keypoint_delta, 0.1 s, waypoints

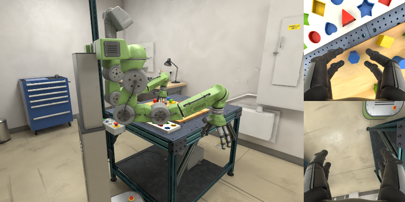R 326 434 831, 0 100 0, -46 0 89, 126, tips 18 -74 147, 18 74 147, -18 74 147, -18 -74 147. L 73 430 1433, -12 99 -3, -26 0 97, 54, tips 18 35 146, 18 -35 147, -18 -35 147, -18 35 147. Base. Camera 523, 0 25 97, 100 1 0

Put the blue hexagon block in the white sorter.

R500500500500500500500500500 L497500497493501485525502508t500500500i500500500m500500500r500500500 B500499500
